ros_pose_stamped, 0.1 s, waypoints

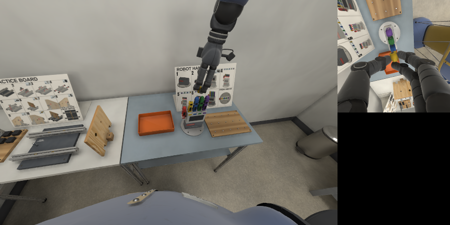R 565 -92 308, -10 14 -99, -99 3 11, 5, tips 0 -17 175, 15 17 178, -15 4 175. Base. Camera 133 2 615, 66 6 -75, 9 -100 0
pose: {position: {x: 0.5649, y: -0.0922, z: 0.3085}, orientation: {x: -0.690, y: 0.719, z: 0.085, w: 0.011}}
gripper: {position: 0.0048}
thumb: {thumb_x: 0.0000, thumb_y: -0.0170, thumb_z: 0.1754}
index: {index_x: 0.0152, index_y: 0.0169, index_z: 0.1784}
middle: {middle_x: -0.0152, middle_y: 0.0039, middle_z: 0.1750}
base: {forward: 0.0000, left: 0.0000, turn_left: 0.000}

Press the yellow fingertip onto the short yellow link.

pose: {position: {x: 0.5584, y: -0.0669, z: 0.2716}, orientation: {x: -0.619, y: 0.780, z: 0.086, w: 0.019}}
gripper: {position: 0.0006}
thumb: {thumb_x: 0.0000, thumb_y: -0.0100, thumb_z: 0.1724}
index: {index_x: 0.0152, index_y: 0.0059, index_z: 0.1744}
middle: {middle_x: -0.0152, middle_y: 0.0039, middle_z: 0.1746}
base: {forward: 0.0000, left: -0.0001, turn_left: 0.000}
